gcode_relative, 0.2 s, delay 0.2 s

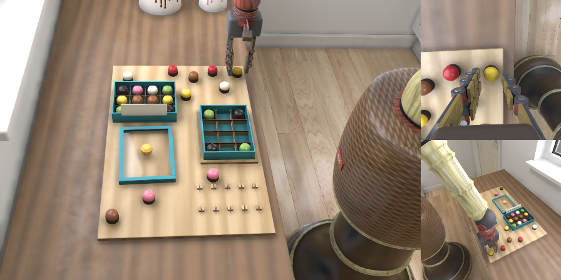R 465 -322 833, 0 0 -100, -99 -11 0, 38. Base. Camera 572 798 1722, -3 -68 -74, -100 -4 7

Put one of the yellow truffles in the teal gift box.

G91 G1 X-0.3 Y0.9 Z0.3 A0.0 B0.0 C0.0 S24.7
